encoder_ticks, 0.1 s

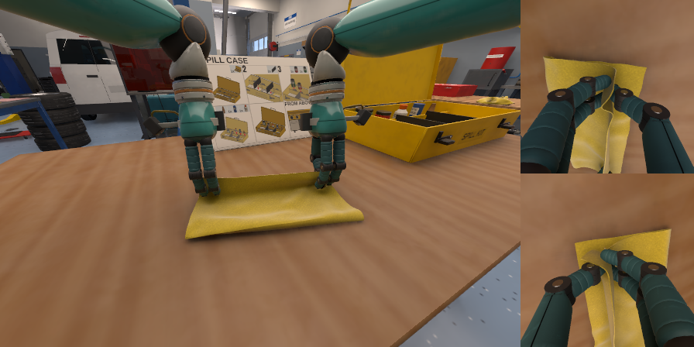R joints 83 46 -79 78 96 -89 -131, 480 -183 876, -22 -5 -97, -97 1 22, 0, tips 0 -6 146, 12 1 145, -12 4 148. L joints 92 31 -87 69 106 -81 -127, 478 44 879, -22 -4 -97, 98 -2 -22, 0, tips 0 6 146, 12 -4 147, -12 -4 146. Torso joints 485. Base. Head -8 30. Camera 198 -12 1066, 86 -12 -50, -14 -99 0
2991,2572,1150,2937,3139,1034,553,0,0,-6,146,12,1,145,-12,4,148,3095,2397,1053,2837,3255,1130,608,0,0,6,146,12,-4,147,-12,-4,146,485,0,0,2048,1958,2390

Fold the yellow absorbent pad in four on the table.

2989,2582,1152,2951,3132,1045,558,0,0,11,137,12,-8,141,-12,-12,140,3105,2400,1037,2849,3256,1146,617,0,0,-11,137,12,10,141,-12,7,141,485,0,0,2048,1959,2389
